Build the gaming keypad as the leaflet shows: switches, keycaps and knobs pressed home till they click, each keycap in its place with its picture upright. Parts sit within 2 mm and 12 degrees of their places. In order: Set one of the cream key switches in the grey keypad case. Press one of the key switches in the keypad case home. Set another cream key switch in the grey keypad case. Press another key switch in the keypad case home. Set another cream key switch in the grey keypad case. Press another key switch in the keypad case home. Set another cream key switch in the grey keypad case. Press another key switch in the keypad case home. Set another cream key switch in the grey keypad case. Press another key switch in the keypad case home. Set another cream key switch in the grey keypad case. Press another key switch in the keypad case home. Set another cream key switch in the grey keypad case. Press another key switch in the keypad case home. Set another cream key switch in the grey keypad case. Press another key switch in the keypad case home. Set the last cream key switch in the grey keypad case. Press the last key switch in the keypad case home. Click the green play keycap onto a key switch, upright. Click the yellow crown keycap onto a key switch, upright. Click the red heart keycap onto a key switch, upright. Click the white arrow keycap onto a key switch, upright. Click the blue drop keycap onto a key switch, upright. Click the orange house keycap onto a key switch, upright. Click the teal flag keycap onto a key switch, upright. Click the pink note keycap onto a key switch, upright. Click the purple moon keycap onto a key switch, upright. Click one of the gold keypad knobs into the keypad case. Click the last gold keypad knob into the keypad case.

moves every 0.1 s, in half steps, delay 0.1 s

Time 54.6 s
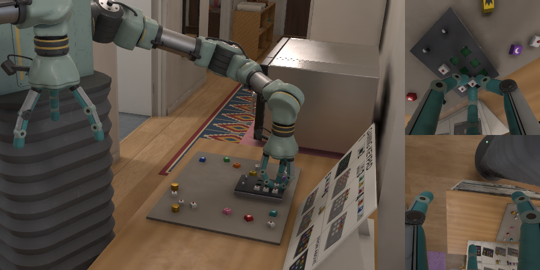C523 R432592477500600500565500576142t500418647i571541647m429541647e382536428 L554661561500600500540500591014t500514646i513492646m486493646e515590619

Lt500501500i501499500m499499500
Lt500502500i502499500m498499500
L498498499t500502500i502499500m498499500
Lt500502500i502499500
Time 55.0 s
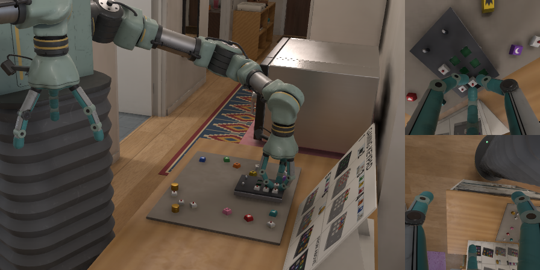C523 R432592477500600500565500576142t500418647i571541647m429541647e382536428 L554661561500600500540500591017t500516646i514492646m485492646e515590619

hold
L496494501
L496488501t500503500i503498500m496498500
L496480501
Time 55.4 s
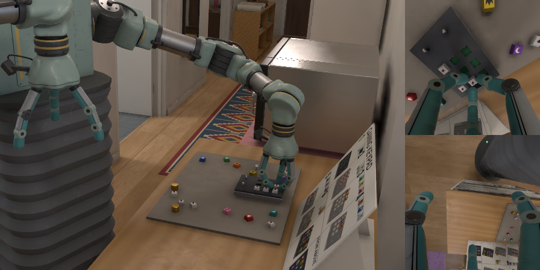C523 R432592477500600500565500576142t500418647i571541647m429541647e382536428 L554661561500600500540500591020t500518646i516491646m484492646e515589619

L496476501m498498500
L496482501
hold
hold
